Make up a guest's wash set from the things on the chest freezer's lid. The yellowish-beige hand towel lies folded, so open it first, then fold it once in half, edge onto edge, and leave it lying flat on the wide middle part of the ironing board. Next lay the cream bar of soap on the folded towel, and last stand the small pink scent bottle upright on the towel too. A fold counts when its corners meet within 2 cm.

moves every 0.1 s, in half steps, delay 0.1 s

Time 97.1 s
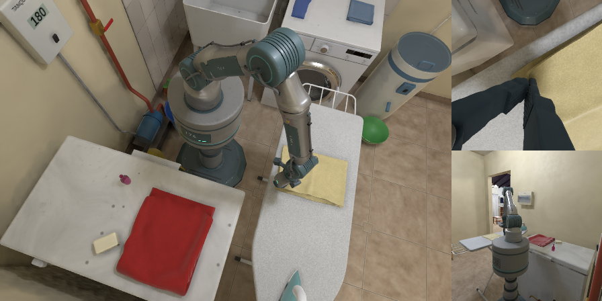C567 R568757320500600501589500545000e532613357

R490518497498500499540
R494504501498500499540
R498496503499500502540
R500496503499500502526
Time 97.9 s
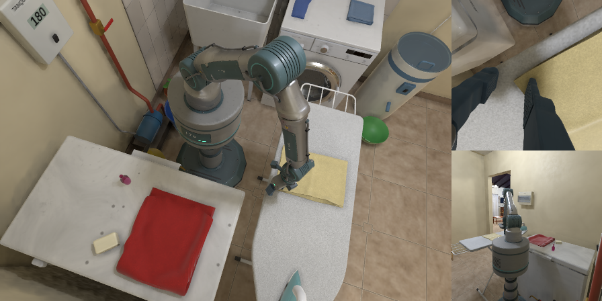C567 R566762318500600500589500545046e533616354

R482504494
R479500491
R478498493
R478494493
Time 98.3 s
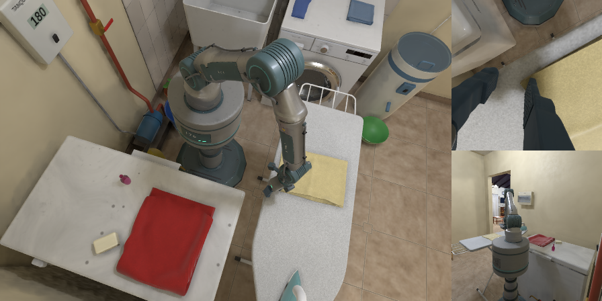C567 R563763317500600500589500545046e531616353

R485472496
R500444497500500500517
R520422497
R532420497
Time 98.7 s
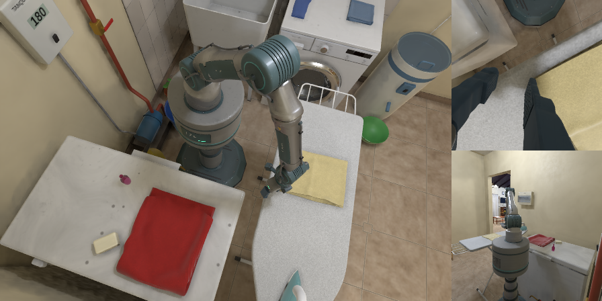C567 R560758315500600500589500545046e528613354

R527446498
hold
hold
hold
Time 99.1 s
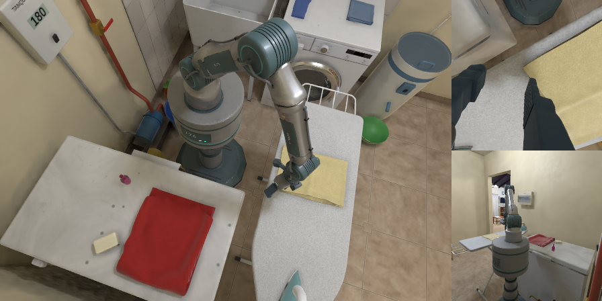C567 R565747315500600500589500545063e526608359

hold
hold
hold
R451488485
R403478469
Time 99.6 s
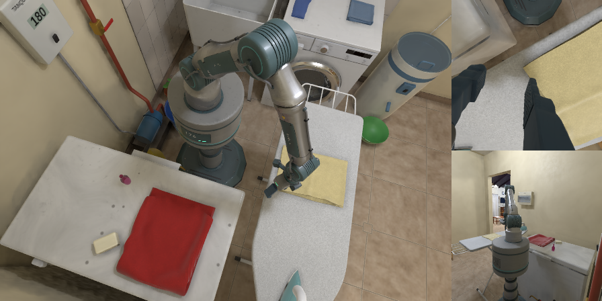C567 R565747315500600500589500545063e526608359

R371470458
R373472459
R377474460500500500500
R377474460
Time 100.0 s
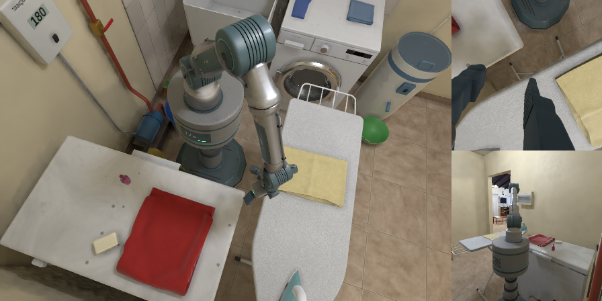C567 R543743307500600500589500545063e514604357

R375476460
R372476460
R372478460499504502500
R373480459499510502500
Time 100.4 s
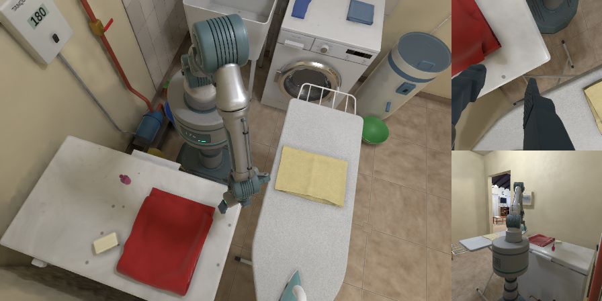C567 R516738297501600500589499545063e500601355

R373484459499514502500
R373488459500518503503
R373490456500524503500
R374494457500530503505
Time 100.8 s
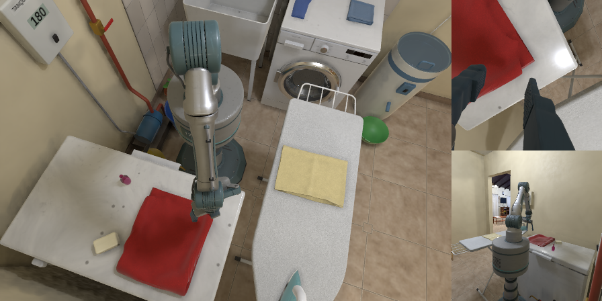C567 R491735288501600501593499536065e487601352

R375498460498534503500
R376502461498536503500
R379506461499540502500
R379508458500546503505
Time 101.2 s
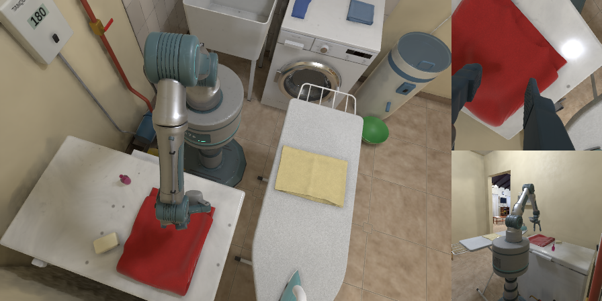C567 R467736279501600500599499513068e476604347

R379512461500550503500
R381514462499554502503
R381518462499558502500
R382520460499560502503
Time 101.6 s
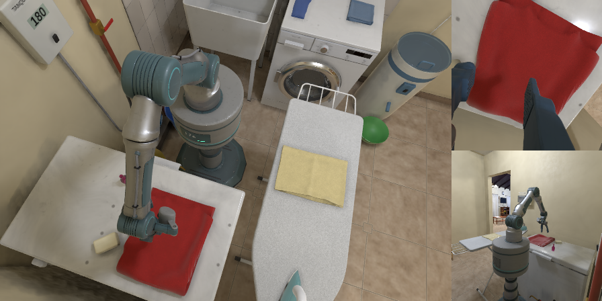C567 R443738270501600500597499478076e463612341

R382520460499560502500
R383520462499562502503
R383520462500562503500
R385522460500562503503
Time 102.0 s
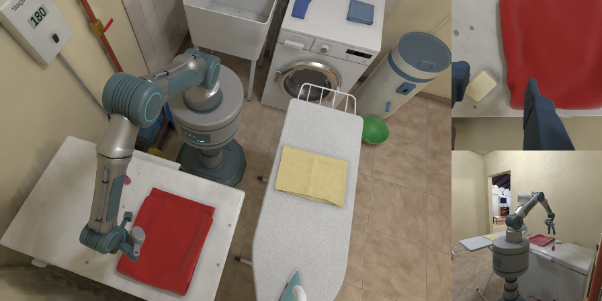C567 R422742262501600500583499444082e451623335

R383522459498562503500
R391520465498558503500
R430512480499538502500
R473504492499516502500
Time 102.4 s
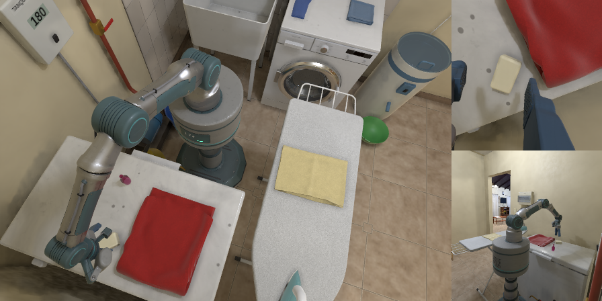C567 R397747253501600501548500412085e439640329

R501496498
hold
hold
hold
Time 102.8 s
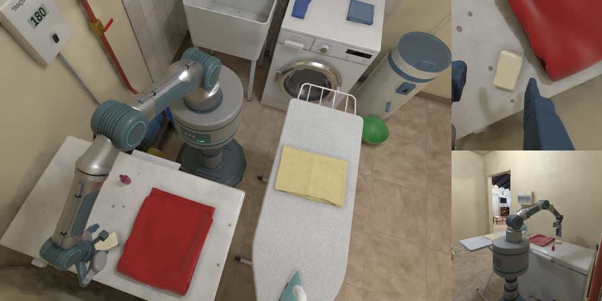C567 R395747253500600500545500411085e437643328

hold
R506498499
hold
hold
R503496502
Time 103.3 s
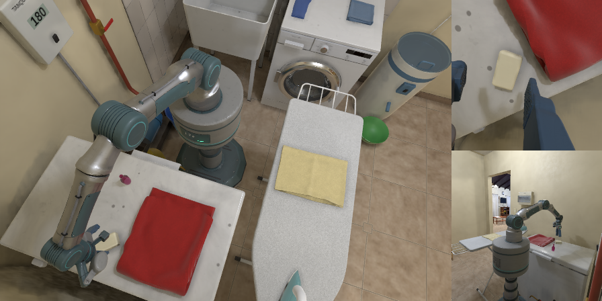C567 R396748252500600500546500411085e437643328

hold
hold
R491538508500502500497
R480578513500504500495
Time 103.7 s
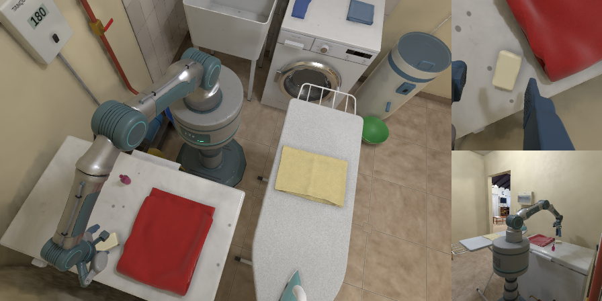C567 R396748252500600500546500411085e437643328

R478596516500504500500
R482580511
R490562510499502502500
R497550510
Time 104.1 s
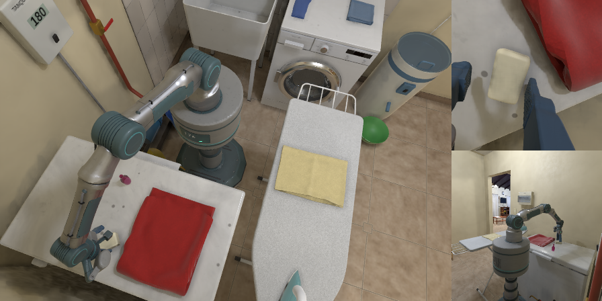C567 R391765254501600500544500410080e433653326

R501528506
hold
hold
hold
hold
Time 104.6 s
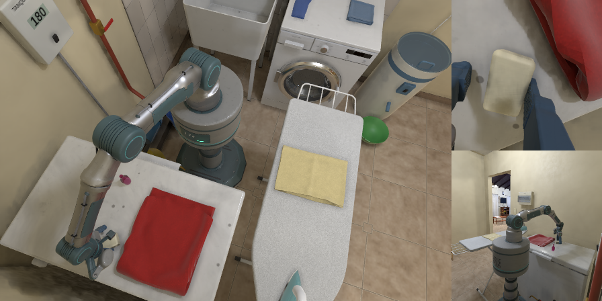C567 R391771255500600500543500410080e432657326

R503498502500500500460
R503498502500500500460
R503498502499500502460
R502496501499500502460
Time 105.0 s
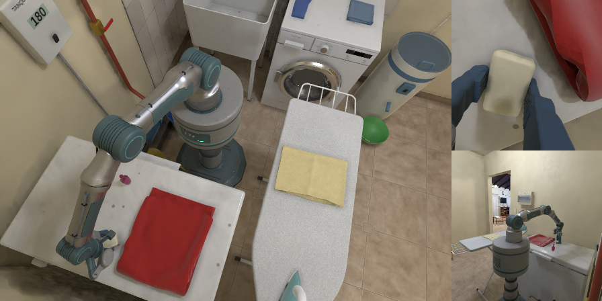C567 R391771255500600500543500410057e432657326

R503494500500500500490
R503476500500500500490
R502454501499500502490
R502438501
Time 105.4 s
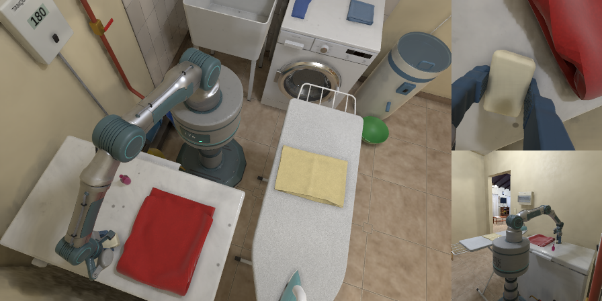C567 R391769255500600500543500410056e432656326

R503440502
R502460501
hold
hold
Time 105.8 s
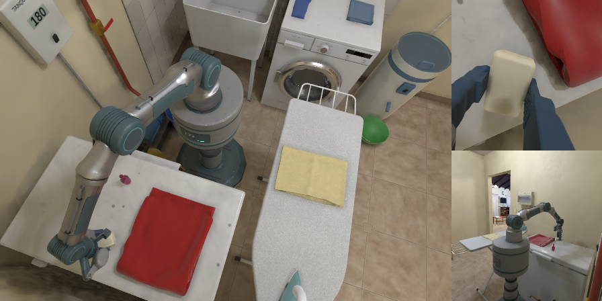C567 R391760255500600499543500410056e433649328

hold
hold
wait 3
R503450502
R508404503503498500500
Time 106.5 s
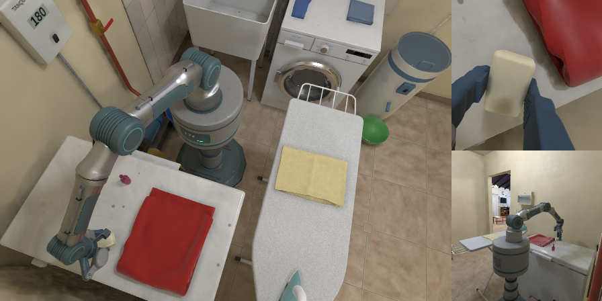C567 R391760255500600499543500410056e433649328

R530380510500492500500
R560402520501482498500
R594434531500472500500
R621464539503464500500
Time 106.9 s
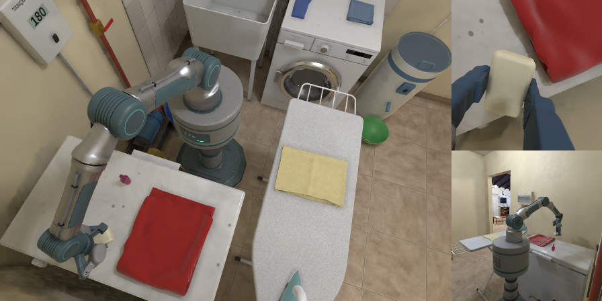C567 R396741257500600499548499412056e438635332

R635484544503460500500
R636486546503460500500
R636486546501460498500
R636486546501458498500
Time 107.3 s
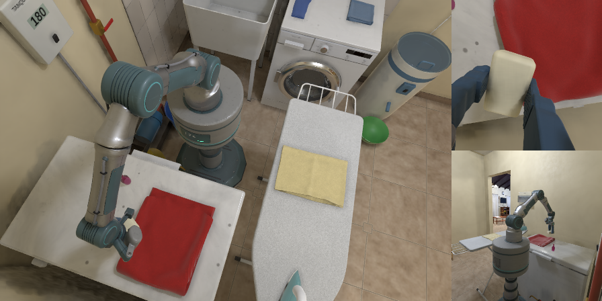C567 R421737265499600500569500428056e451619338

R635486544501458498500
R633488546501458498500
R633488546501460498500
R633488546501460498500
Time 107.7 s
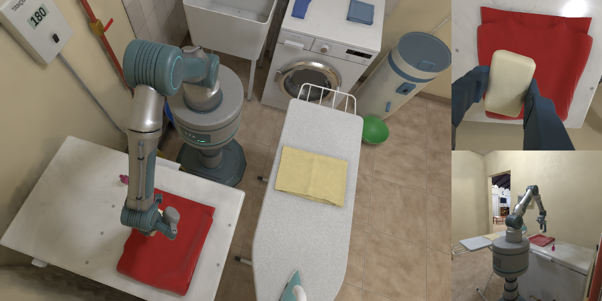C567 R451735276499600499589500454056e465608345

R633488546501460498500
R632490548501458498500
R631492549501458498500
R631492549501460498500
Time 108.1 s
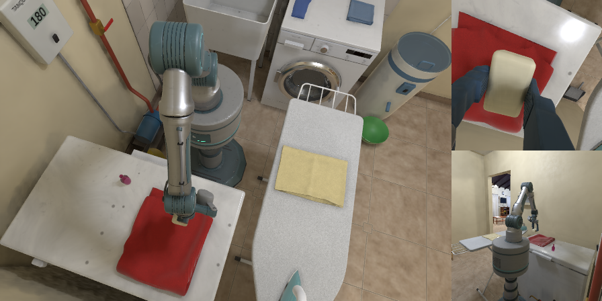C567 R477733285499600499598501481056e478601351

R631494552501460498500
R630496554501460498500
R626498553501460498500
R623498553501460498500
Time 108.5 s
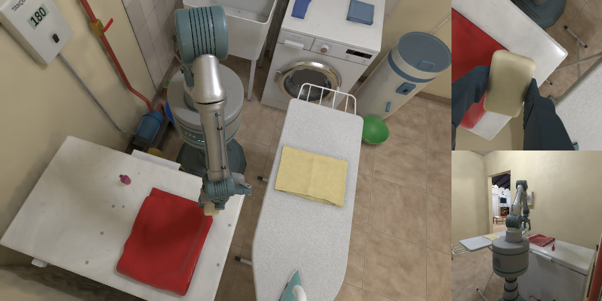C567 R500733295499600500600501505056e490597357

R622500555501462498500
R620500556501462498500
R619502558501462498500
R619504558501462498500
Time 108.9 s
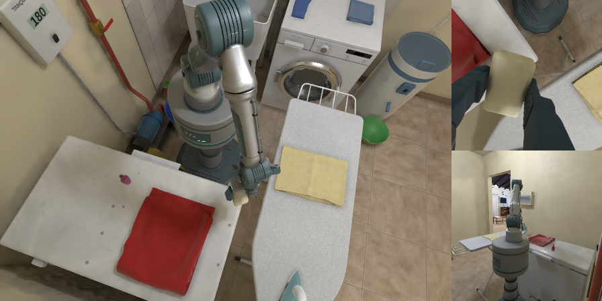C567 R524733306499600500595501531056e502596363

R619504558501462498500
R619506558501462498500
R618506560501464496500
R618508562502464497500
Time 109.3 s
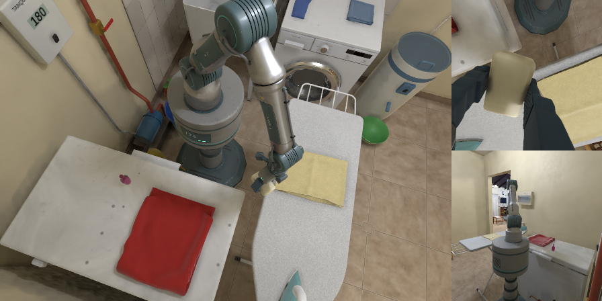C567 R548735318499600500583501555056e513597367

R618506562501462498500
R618506562501462498500
R620506561500462497500
R620506561500464497500
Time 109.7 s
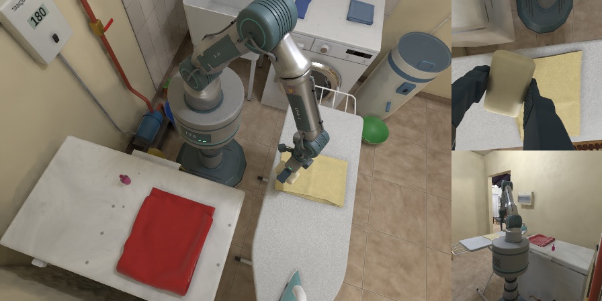C567 R574737332499600500564500577056e525601372

R620508561501464498500
R620510561501464498500
R618514560501462498500
R610522556500464497500
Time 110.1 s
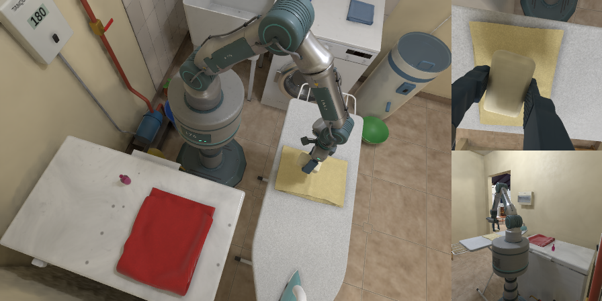C567 R598739344499600500543500590056e538606377

R581544542500474497500
R548566526500486497500
R520580510501494498500
R505578504
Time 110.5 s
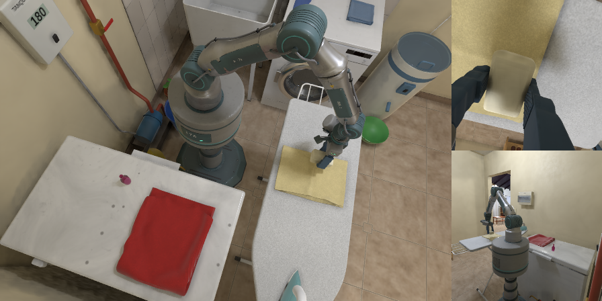C567 R612749352499600500527500596056e550616379

R500560500
R499538502
R500516500
hold
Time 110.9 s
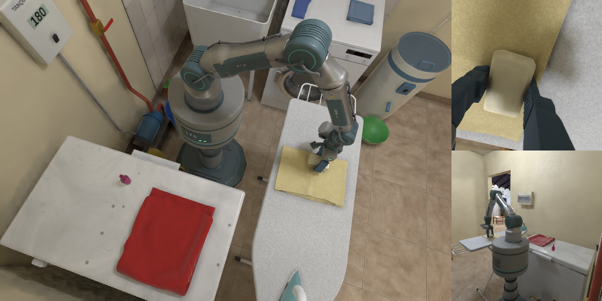C567 R612761352500600501527499596056e556623377

hold
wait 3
R496496502
R495496504
hold
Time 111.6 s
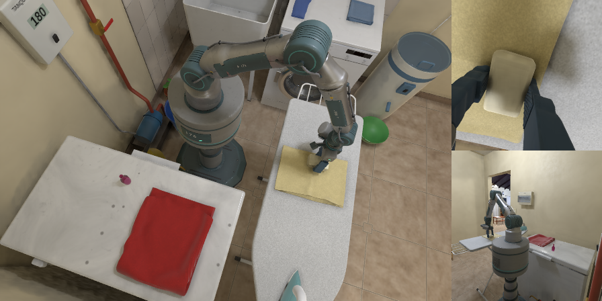C567 R612761352500600501527499596056e557624377

hold
hold
R499498502498500499518
hold
hold
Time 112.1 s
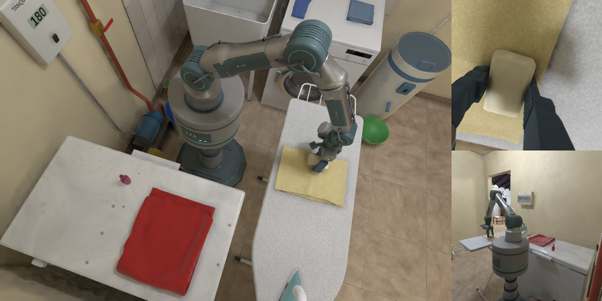C567 R612761352500600500527500596058e557624377

hold
R498496503
R500492507
R500470510
R501432508500500500503
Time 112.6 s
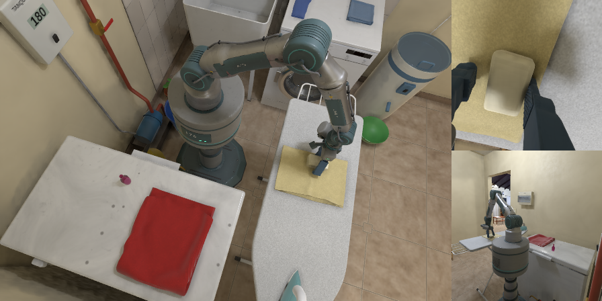C567 R612761352500600500527500596074e556623377

R490402500
R472392487
R443410469
R413440449
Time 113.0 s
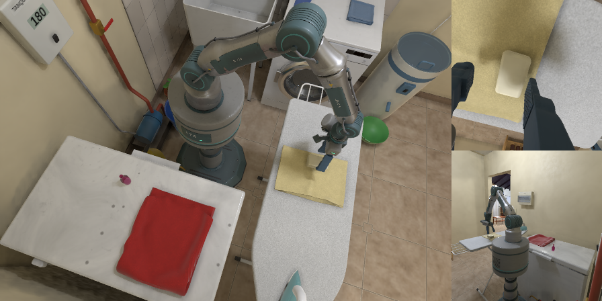C567 R610745352501600500527500596077e548613380

R389470438
R381482432
R378484432
R378484432
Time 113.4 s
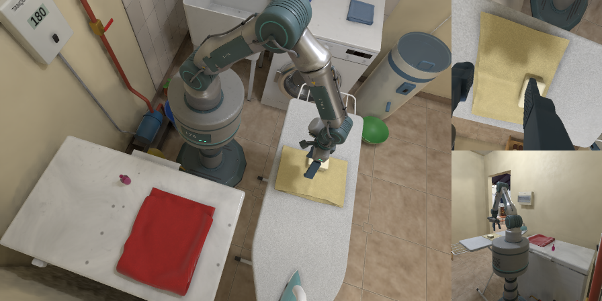C567 R591736340501600500527499596077e534604376

R378486432
R380484434
R378486435499502502500
R375486440499504502500
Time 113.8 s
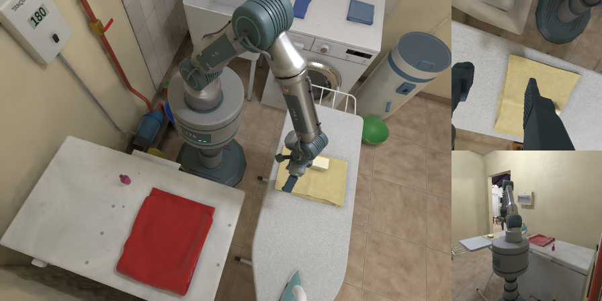C567 R570734328501600501527499596077e521599371

R371488445500508503500
R369490451499512504500
R369492458498516503500
R365494466498520503500
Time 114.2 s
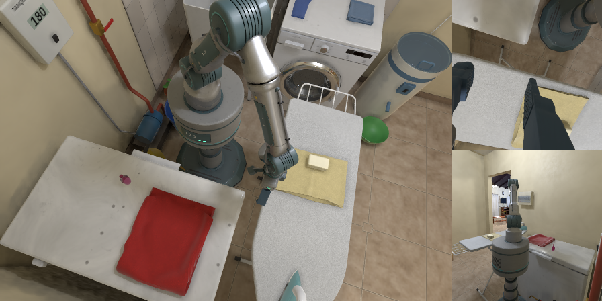C567 R542732314501600501532499595077e509596367

R364496474499524502497
R365498483499528502500
R366502491499530502500
R367504500500534503500
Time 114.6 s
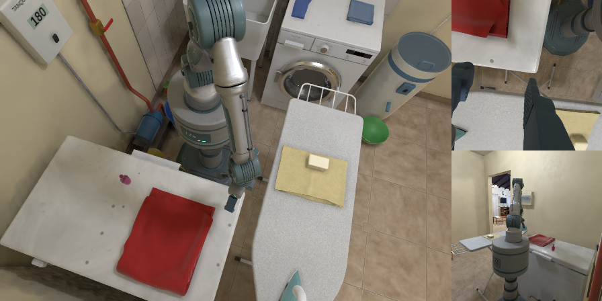C567 R516731307501600500546499589075e496594365

R367504507500538503500
R368506512499542504500
R369508521499546504500
R369510526500548503500
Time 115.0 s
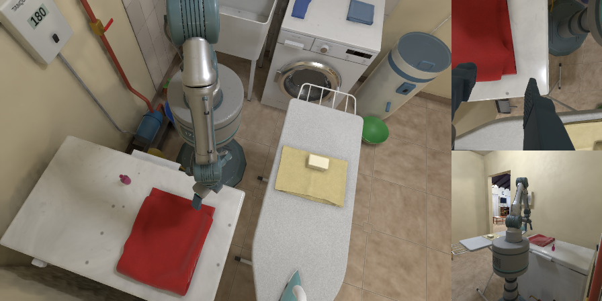C567 R489732307501600500567499574074e485593365

R370512529500550503497
R370512532500550503500
R372512536500550503500
R372512536500550503500
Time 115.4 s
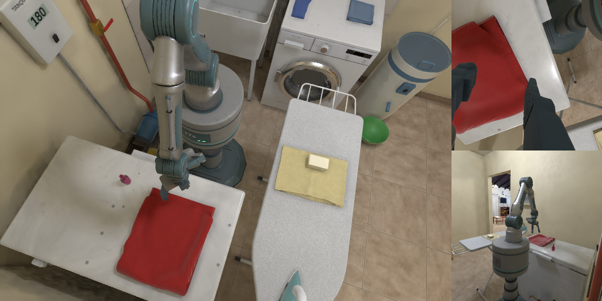C567 R464735312501600500588499548074e473593366

R373514534500552503500
R372514533500552503500
R372514533500552503500
R372512533500550503500
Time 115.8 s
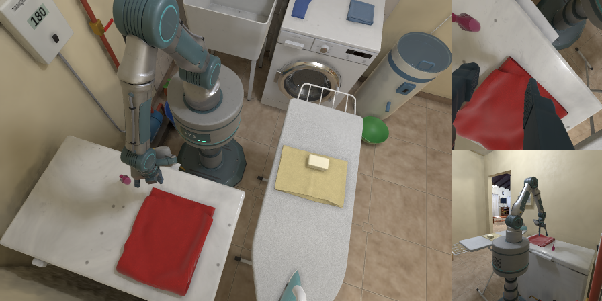C567 R438737318502600500599498514071e460595366

R373512534502550504497
R373512534502552504500
R394512527500544503500
R441506515500524503500
